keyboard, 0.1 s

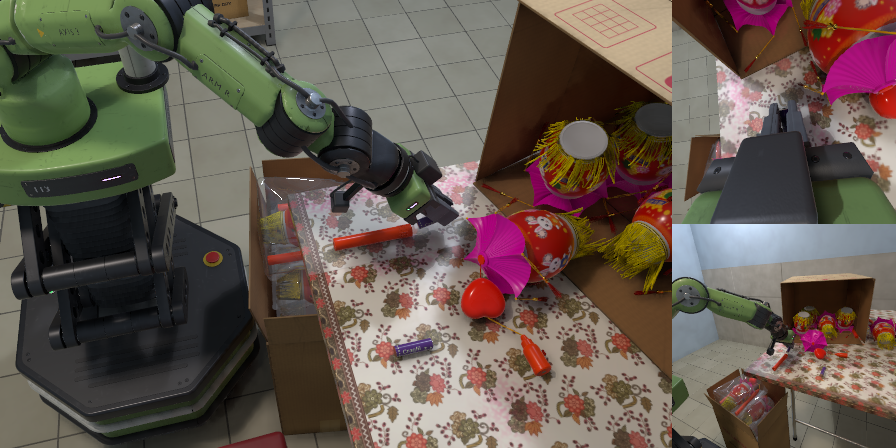R 155 663 589, 65 74 16, 24 0 -97, 13. Camera 704, 0 76 65, 100 0 0

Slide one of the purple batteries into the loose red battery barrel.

> a4 f1 s1 x12
